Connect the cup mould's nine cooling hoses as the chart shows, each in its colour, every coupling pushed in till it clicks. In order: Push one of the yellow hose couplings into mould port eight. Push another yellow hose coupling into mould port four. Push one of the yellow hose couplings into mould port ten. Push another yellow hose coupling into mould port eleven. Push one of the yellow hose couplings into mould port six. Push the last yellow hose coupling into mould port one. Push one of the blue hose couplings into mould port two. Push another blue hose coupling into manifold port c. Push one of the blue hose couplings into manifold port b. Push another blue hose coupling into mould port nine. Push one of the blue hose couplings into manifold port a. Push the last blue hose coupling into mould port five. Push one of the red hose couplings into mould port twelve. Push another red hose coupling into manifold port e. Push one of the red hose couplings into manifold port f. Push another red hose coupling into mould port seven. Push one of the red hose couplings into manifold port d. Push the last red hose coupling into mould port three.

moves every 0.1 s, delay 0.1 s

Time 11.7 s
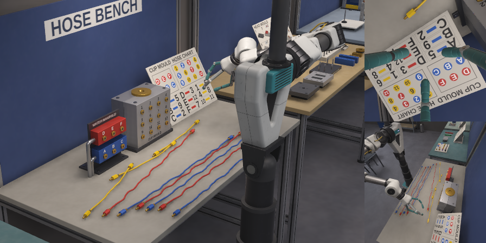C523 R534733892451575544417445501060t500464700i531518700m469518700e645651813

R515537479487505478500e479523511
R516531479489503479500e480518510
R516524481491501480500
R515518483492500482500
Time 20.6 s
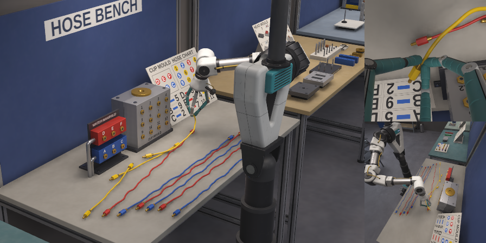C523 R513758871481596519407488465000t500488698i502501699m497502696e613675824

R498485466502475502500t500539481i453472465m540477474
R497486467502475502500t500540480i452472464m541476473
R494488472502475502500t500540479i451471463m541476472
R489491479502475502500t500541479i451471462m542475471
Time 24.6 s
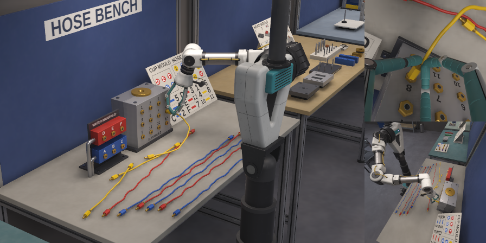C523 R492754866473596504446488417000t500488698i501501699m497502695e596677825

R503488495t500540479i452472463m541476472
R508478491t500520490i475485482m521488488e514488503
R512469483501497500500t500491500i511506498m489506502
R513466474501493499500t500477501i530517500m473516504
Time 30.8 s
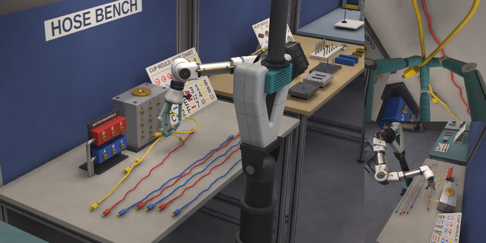C523 R487759828477596488511490401000t500489698i502502700m496501695e595679825

R541462539501528502500t500534484i456474469m534481479
R541462539500527502500t500537481i452471463m538479475
R541463538500527503500t500541478i448469458m542477470
R538464538499527503500
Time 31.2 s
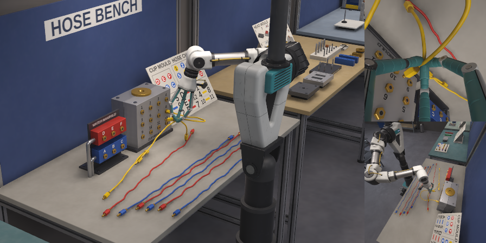C523 R499748841472596496483490402000t500491697i501502700m497500695e610672825

R533467538499527503500t500500501i493495497m499502503
R521474537499527503500t500516494i473483484m519490492
R508482534499525503500t500532484i455473467m537480478
R494492529500521502500t500541478i447469457m545475468
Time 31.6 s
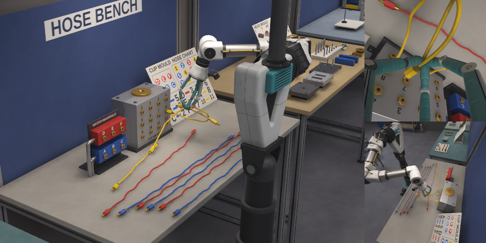C523 R507739853468595503457488411000t500490698i502502700m497501695e618668824

R485498522500516501500
R485501514501510500500
hold
hold
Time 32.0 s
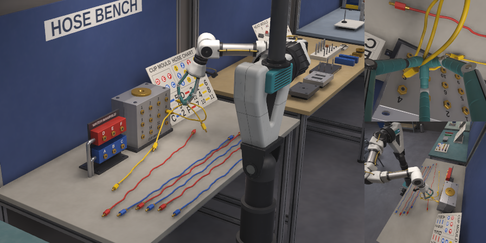C523 R503739859468595507445488417000t500491697i502501700m497500695e614669825

hold
hold
hold
R502504494500496500500
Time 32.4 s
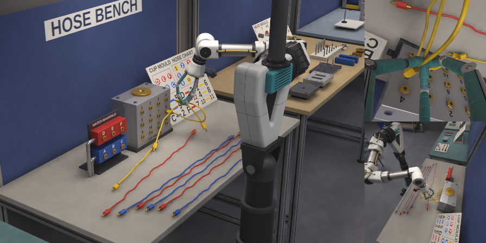C523 R503739860468595508444488418000t500491697i502501700m497500695e613670825

R504510490500491499500
R506518485500484498500
R508525481500479497500
R508529478499475497500e501503499
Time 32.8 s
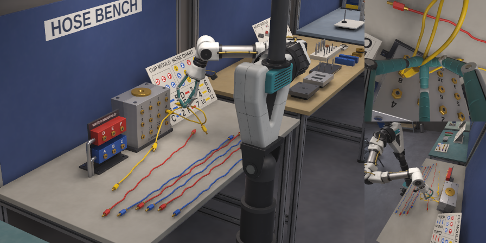C523 R504744857469595504455489411000t500491697i502501700m497500695e614670825

R509531476499473497500
R509533476499472498500
R510535475499473498500
R511542476499475499500
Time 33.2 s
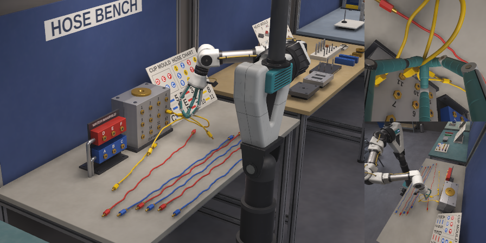C523 R507754849472596494481489402000t500491697i501501700m497500695e614672824

R511548478499479499500
R512553482499485499500
R511552486499491500500
R509544489500495500500
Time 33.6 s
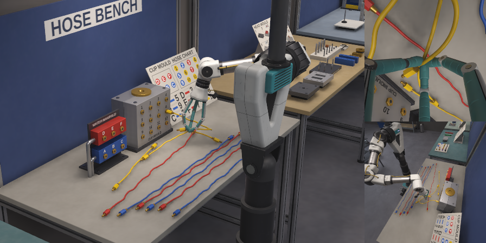C523 R511770843475596488499487401000t500491697i501501699m497500695e614676823

R507534492
R504521495
R503511497
hold
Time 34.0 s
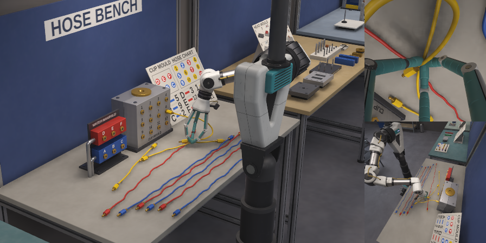C523 R512779842475596488502488401000t500491697i501501699m497500695e613680822

hold
hold
hold
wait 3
R501499499
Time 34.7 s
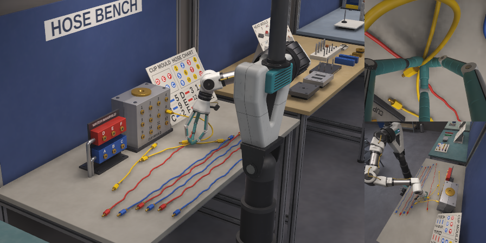C523 R512779842475596488502488401000t500491697i501501699m497500695e614680822

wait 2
Rt500536484i501500496
Ri512506499
Ri513506500
Ri517507501
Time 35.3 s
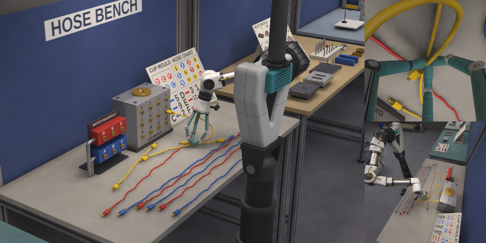C523 R513779842475596488502488401001t500499695i511507699m501507695e614680822

Ri517509500
Ri511509499
hold
Ri502501500
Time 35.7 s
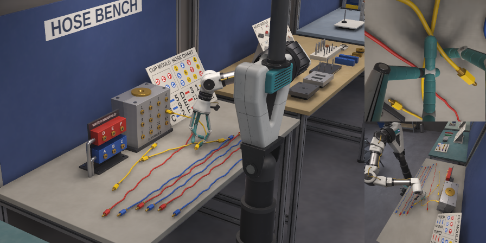C523 R513779842475596488501488401055t500520685i530518699m543482665e614680822

Rt500506496
hold
hold
hold
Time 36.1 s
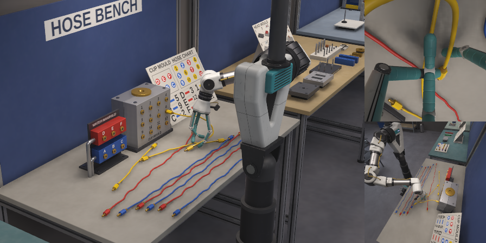C523 R513779842475596488501488401057t500521684i531518699m544481664e614680822

Rt500461515i480489500m451524533
Rt500459515i483490500m442530535
R500498499t500460510i491495499m440530527
Rt500473502i506503500m465517507
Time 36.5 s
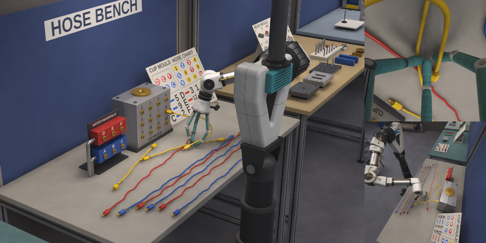C523 R513779842475596488502488401023t500480699i516509700m488509698e614680822

Rt500479500i516509500m477511501
Rt500484500i521512500m484509500
Ri519511499
Rt500497500i514507499
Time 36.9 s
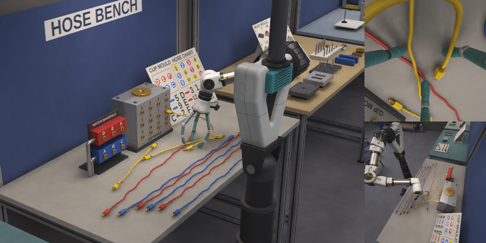C523 R513779842475596488501488401075t500456699i538522699m463521699e614680822

Ri506503499
Ri501500500
Ri498499500
R500498498i497498500
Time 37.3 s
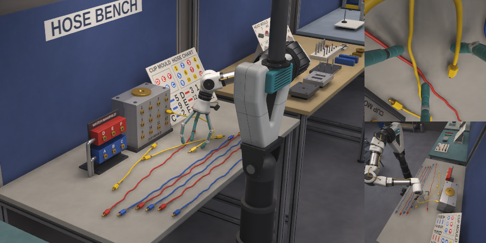C523 R513779842475596488501488401080t500456699i544525699m462522699e614680822

Ri496498500
Ri495498500
Ri496498501
R500497499i496498501
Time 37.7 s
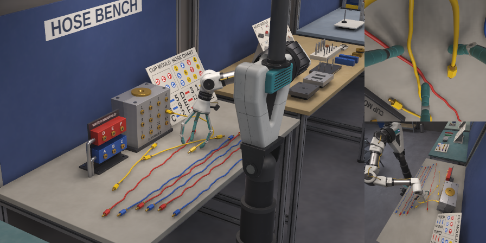C523 R512779842475596488501488401077t500456699i539523699m462522699e614680822

hold
hold
R501497498
R501497498i500499500
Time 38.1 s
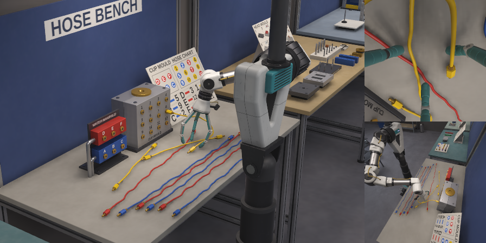C523 R512779842475596488502488401075t500456699i537522700m462522699e614679822

R501496498
hold
R500497499
Ri501500499
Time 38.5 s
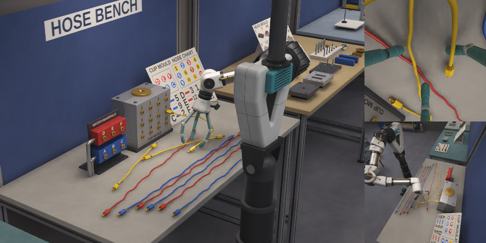C523 R513778842475596488501488401075t500456699i537521700m462522699e614679822

hold
hold
hold
hold
R500498495500496500500t500505500i496498500m504497500
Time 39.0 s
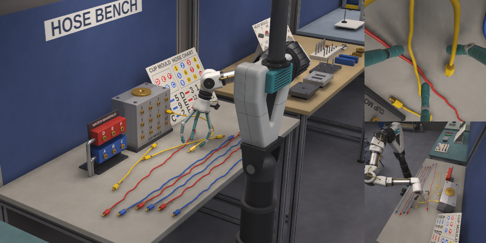C523 R513778842475596488501488401076t500456699i539522699m462522699e614679822

R499497492500491500500
R499497488500485500500t500505500i496498500m504498500
R498496484500480500500t500504500i496498500m504498500
R498496482500477500500t500504500i495497500m505497500
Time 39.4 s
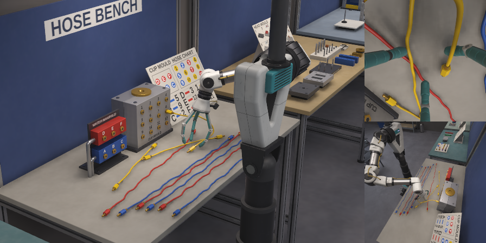C523 R512778839476596485513488402065t500462699i534520699m467519699e613679822

R498495481500475500500t500518496i477487494m523487494e490498503
R500493484500474500500t500503500i496498500m504498500
R503490488500474500500t500495501i505503501m493504501
R507485494500474500500i514508503m487507503
